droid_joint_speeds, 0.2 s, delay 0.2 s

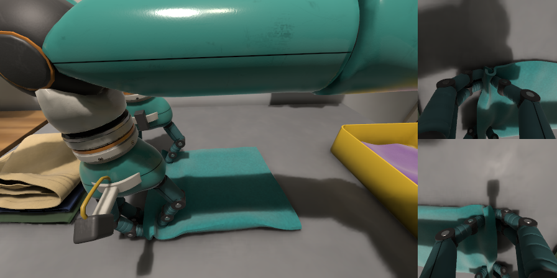R joints 75 10 -75 87 64 -96 -4, 346 71 797, 1 -13 -99, -8 99 -13, 6, tips 0 -12 142, 12 12 145, -12 11 145. L joints 80 40 -84 84 -96 66 -24, 487 81 796, 0 -11 -99, 8 -99 11, 10, tips 0 13 143, 12 -13 145, -12 -14 145. Torso joints 480. Base. Head -3 35. Camera 195 -5 1051, 82 -4 -57, -5 -100 0

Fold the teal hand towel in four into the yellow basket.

[0.02, 0.08, 0.06, 0.17, 0.03, -0.05, 0.08, 1.00, 0.000, 0.000, 0.000, 0.000, 0.000, 0.000, 0.000, 0.000, 0.000, 0.06, 0.04, 0.02, 0.08, 0.03, 0.07, 0.02, 1.00, 0.000, 0.000, 0.000, 0.000, 0.000, 0.000, 0.000, 0.000, 0.000, 0.001, 0.000, 0.000, 0.00, 0.00, 0.00]
